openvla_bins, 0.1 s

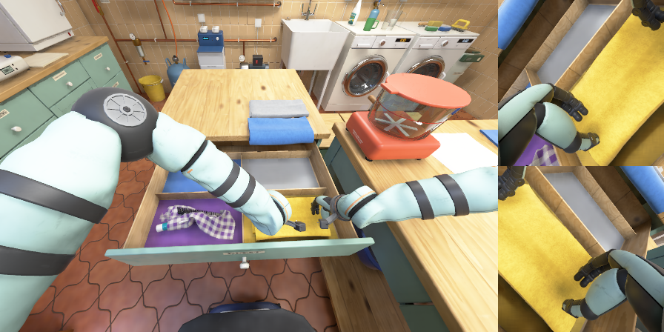R 225 168 541, 1 79 62, -10 -61 78, 31, tips 13 18 104, 18 61 105, 4 61 105. L 53 176 534, -2 79 61, -1 61 -79, 29, tips 12 -18 104, 18 -61 106, 4 -60 106. Base. Head -3 34. Camera 1240, 1 -64 -77

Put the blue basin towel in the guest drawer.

128 126 124 128 128 128 128 128 127 128 128 129 128 128 129 128 128 126 124 128 128 128 118 128 129 128 128 127 128 128 127 128 128 128 128 128 128
